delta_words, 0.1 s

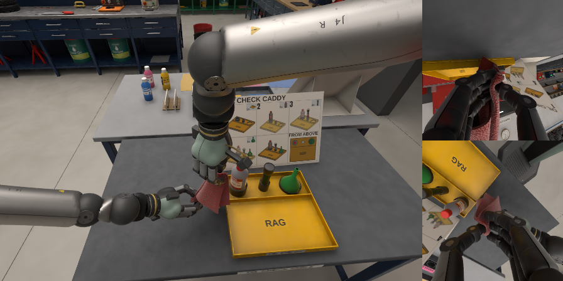R 6 414 310, 1 100 -1, -65 0 -76, 2, tips 0 -20 143, 23 -6 144, 0 0 146, -23 -6 144. L -41 589 349, 76 50 41, -35 -22 91, 4, tips 0 11 146, 23 -2 147, 0 -10 148, -23 -2 147. Base. Camera 678, 0 69 73, 100 0 0

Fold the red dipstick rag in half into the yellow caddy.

R right 0 close 2t500506498i500501500m500494497r500499500 L right 0 close 4t500483493i500504497m500512496r500506497 B500500500
